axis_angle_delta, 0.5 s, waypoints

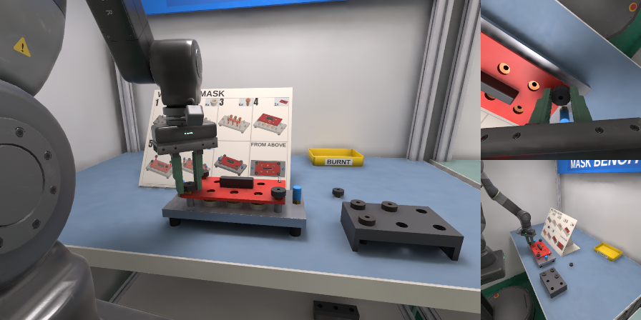R 397 16 84, 0 0 -100, -71 71 0, 26. Base. Camera -9 -212 265, 92 28 -28, 28 -96 -2

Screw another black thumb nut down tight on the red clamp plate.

position: 0.0 -0.1 0.0; rotation: 0.00 0.00 -1.00 7.6; gripper: 4.1
base: 0.0 0.0 0.0
